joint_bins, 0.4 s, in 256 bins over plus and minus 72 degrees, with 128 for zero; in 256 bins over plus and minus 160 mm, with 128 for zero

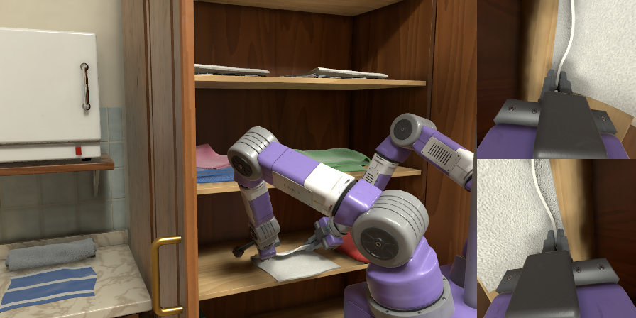R joints -12 58 -8 104 -7 -26 -88, 603 -19 821, 70 31 -65, 68 0 73, 7. L joints 26 53 17 105 -20 -17 -106, 600 154 821, 68 -35 -64, -68 0 -73, 11. Torso joints 195. Camera -538 715 1299, 92 -38 -13, -38 -92 0

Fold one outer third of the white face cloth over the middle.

128 128 128 126 128 130 128 73 127 128 128 126 128 130 128 74 128
